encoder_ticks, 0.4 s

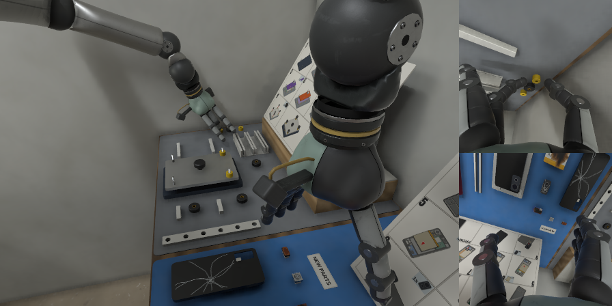R joints 119 46 -124 133 -68 7 81, 398 -219 193, 0 0 -100, 0 100 0, 126, tips 0 -75 145, 23 74 147, 0 74 147, -23 74 147. L joints 73 61 -97 85 -44 -14 17, 626 419 36, 40 -1 -91, 3 100 0, 28, tips 0 24 145, 23 -98 133, 0 -22 146, -23 -99 132. Torso joints 762. Base. Camera 188 -349 464, 46 71 -53, 82 -57 -5
3404,2577,637,3556,1274,2123,2975,126,0,-75,145,23,74,147,0,74,147,-23,74,147,2882,2738,939,3010,1544,1884,2246,28,0,24,145,23,-98,133,0,-22,146,-23,-99,132,762,0,0,2048

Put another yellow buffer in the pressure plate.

3404,2577,637,3556,1274,2123,2974,126,0,-75,145,23,74,147,0,74,147,-23,74,147,2862,2740,936,3005,1573,1884,2236,28,0,23,145,23,-103,129,0,-22,146,-23,-102,129,762,0,0,2048
